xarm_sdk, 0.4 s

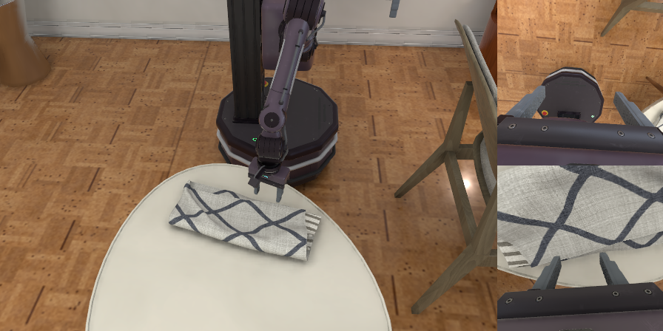R 10 -620 441, -4 4 -100, -95 32 5, 61. L 372 -49 765, 0 0 -100, 0 -100 0, 110. Camera 86 -1522 1489, -10 69 -71, 99 11 -3
right.set_servo_cartesian([9.7, -619.9, 440.6, 177.1, 1.6, -108.9])
right.set_gripper_position(474)
left.set_servo_cartesian([372.5, -48.8, 765.1, -179.8, 0.1, 0.0])
left.set_gripper_position(850)

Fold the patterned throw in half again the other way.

right.set_servo_cartesian([100.7, -639.0, 432.3, 176.0, 0.2, -111.9])
right.set_gripper_position(543)
left.set_servo_cartesian([372.3, -48.7, 765.2, -179.9, 0.2, 0.0])
